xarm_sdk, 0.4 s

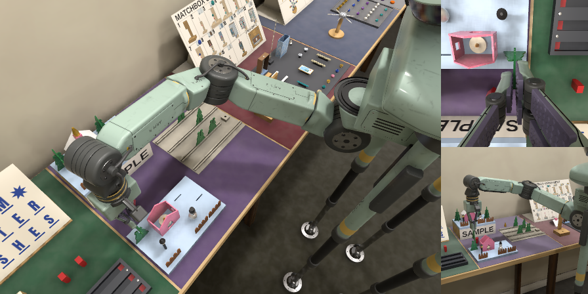R 614 442 159, 0 0 -100, 21 98 0, 2. Base. Camera 305 590 827, 25 -52 -82, -90 -44 0
arm.set_servo_cartesian([613.6, 442.3, 159.3, 180.0, 0.1, 168.1])
arm.set_gripper_position(15)
base.move(0.0, 0.0, 0.0)

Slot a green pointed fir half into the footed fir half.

arm.set_servo_cartesian([613.7, 442.4, 149.8, 180.0, 0.1, 168.1])
arm.set_gripper_position(0)
base.move(-0.1, -0.2, 0.0)
